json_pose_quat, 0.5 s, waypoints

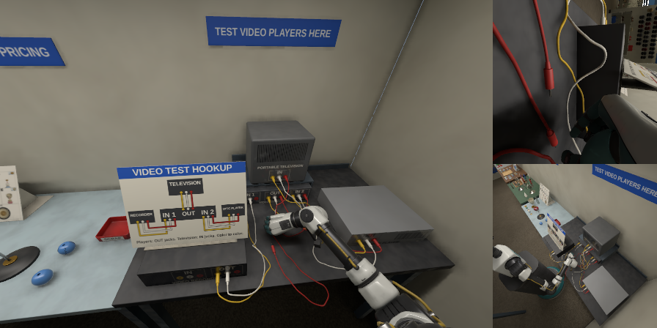R 479 -311 43, 72 4 -69, -11 99 -5, 9, tips 15 29 124, 15 64 125, 6 44 74, -10 40 66, -22 39 59. Base. Head -21 32. Camera 87 -38 688, 77 -31 -56, -37 -93 1
{"arm": {"position": [0.479, -0.311, 0.043], "rotation": [0.393, -0.061, 0.918, -0.002], "gripper": 0.009, "thumb": [0.015, 0.029, 0.124], "index": [0.015, 0.064, 0.125], "middle": [0.006, 0.044, 0.074], "ring": [-0.010, 0.040, 0.066], "little": [-0.022, 0.039, 0.059]}, "base": [0.000, 0.000, 0.000], "head": [-0.374, 0.565]}

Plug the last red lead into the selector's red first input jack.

{"arm": {"position": [0.483, -0.311, 0.034], "rotation": [0.392, -0.061, 0.918, -0.003], "little": [-0.021, 0.039, 0.060]}}
